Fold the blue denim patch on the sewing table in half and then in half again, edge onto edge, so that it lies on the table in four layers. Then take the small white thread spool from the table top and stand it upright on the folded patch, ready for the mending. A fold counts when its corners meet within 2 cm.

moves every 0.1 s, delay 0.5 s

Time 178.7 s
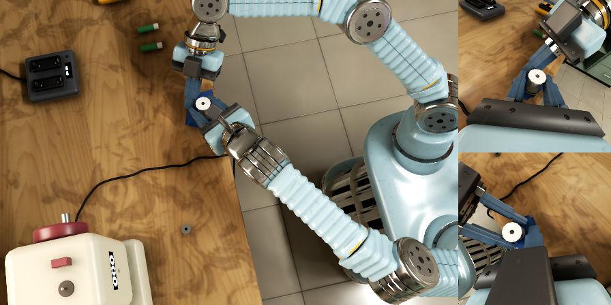C574 R477726340480574436405500531000e568699380 L484722339448553567579499562037e578707253

hold
L501498500500500500497
hold
L501498500500500500497
hold
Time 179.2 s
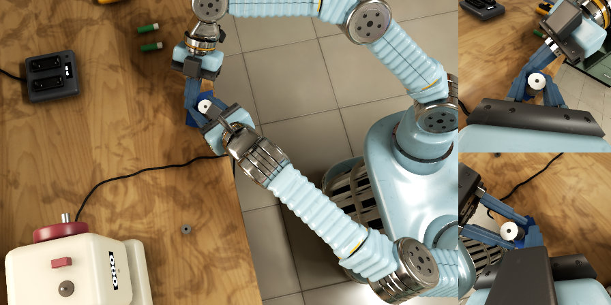C574 R477726340480574436405500531000e568699380 L484722339448553567579499562037e578707253

hold
L501498499500500500497
hold
hold
hold
R501496501500500501500 L501500500498499498500
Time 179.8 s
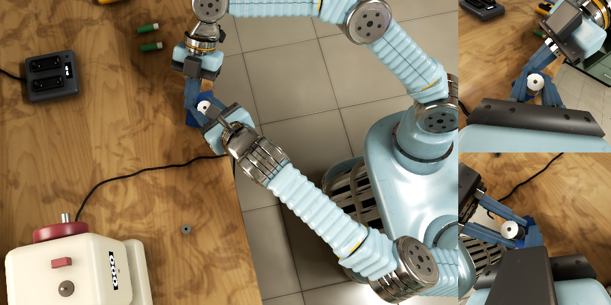C574 R477726340480574436405500531000e568699380 L484722339448554567579499562031e578707253

R502494503 L500500500495497496500
R504491506500499501500
R506490509500498500500
R508491511500497500500
R509494512
R511499509500497500500
R512503506
R511505502501498500500
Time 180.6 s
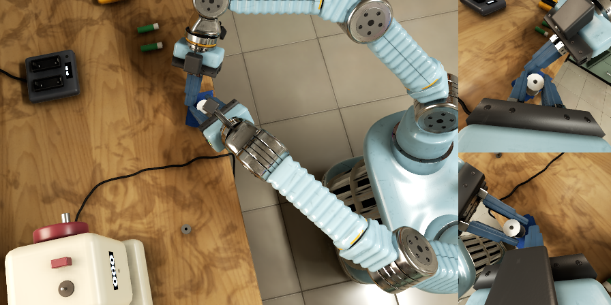C574 R478724342479574436405500530000e568699380 L484722339449558563577499564031e578707257

R508504500
R505504498
R503502497
R502501498 L501496499
L500493499
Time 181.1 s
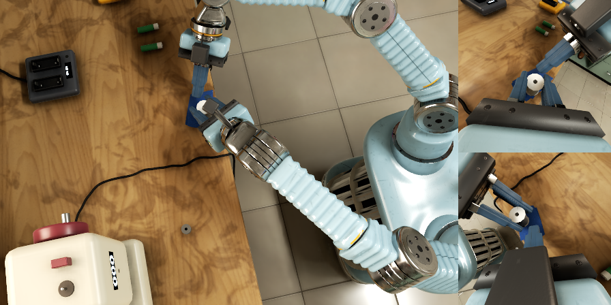C574 R482723346482574435404500527000e571698383 L484722339449558563577499564031e578707257

L498491498500497500500
L495492497500494500500
L491493495500490500500
L488494494500488501500
L488497495500489500500
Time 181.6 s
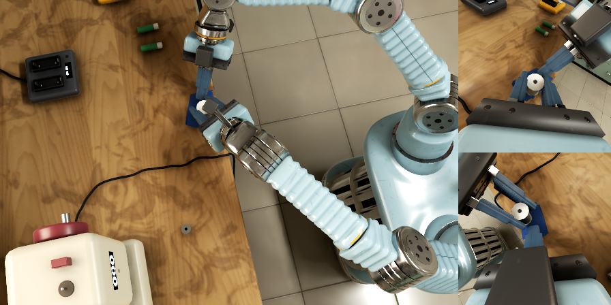C574 R484726346482575436403500526000e573696384 L484722339449558563577499564031e578707257

L488499495500491500500
L492502497500494500500
L495503498500495501500
L498502498
L499501499
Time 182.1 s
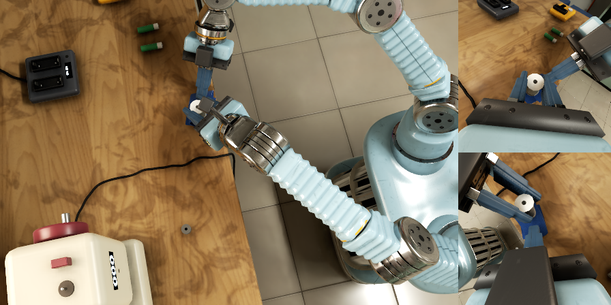C574 R484726346482575436403500526000e573696384 L480719337441558556568499573031e579706261

L500500499500500500500
L501500499
hold
hold
hold
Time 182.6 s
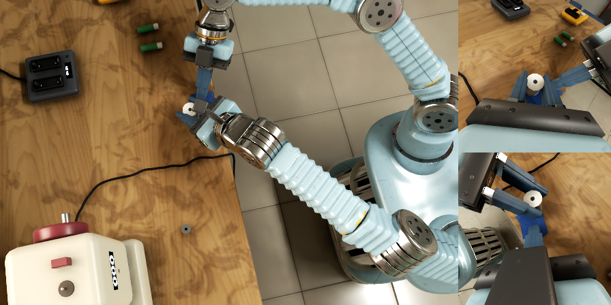C574 R484726346482575436403500526000e573696384 L476721337436558551562499579031e579707265

hold
L501499499
hold
L501500499
L501500500
L501501499
hold
L501500499
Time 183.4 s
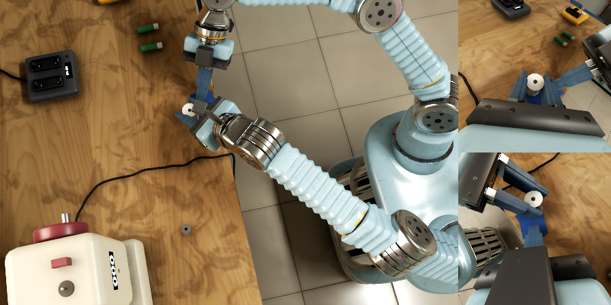C574 R484726346482575436403500526000e573696384 L476721336436558551562499579031e578707265

L501500500
hold
L501501500
hold
hold
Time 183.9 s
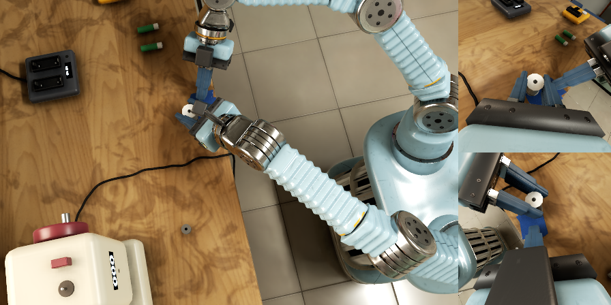C574 R484726346482575436403500526000e573696384 L476722336436558551562499579031e578707264

L502500500
hold
hold
hold
hold
hold
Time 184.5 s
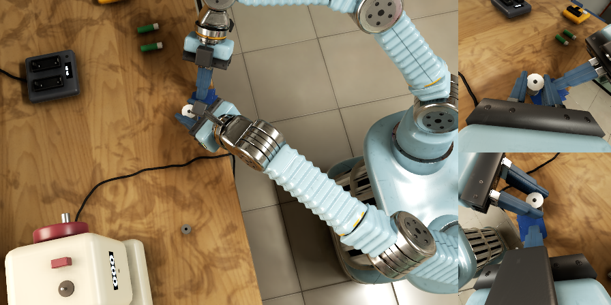C574 R484726346482575436403500526000e573696384 L475723336436558551562499579031e578707264

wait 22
L501498500
L501496499500499499500
L501494499
L502492499
L502490498
L502489496
hold
hold
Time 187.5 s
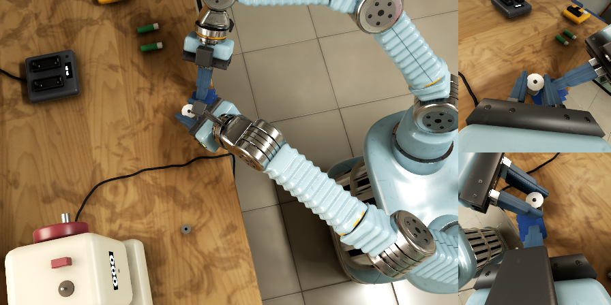C574 R484726346482575436403500526000e573696384 L475722336436559550561499579031e578708265

L501497499
hold
hold
hold
R502498500 L503498500
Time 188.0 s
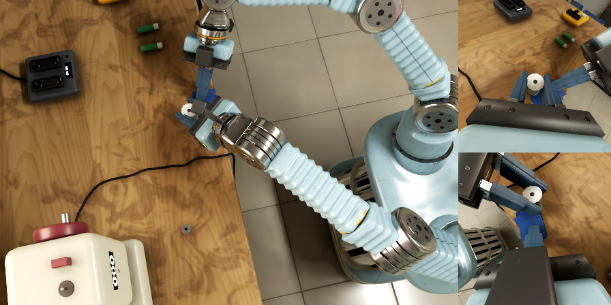C574 R484726346482575436403500526000e573696384 L476719336437559550561499579031e579707266

R503497501499499500500 L504497502500499500500
R505497502498499501500 L506496504
R506498503498500501500 L507497506
R506499503498500501500 L507498506
R506498503498500501500 L506500505
R504499502498500500500 L505502503
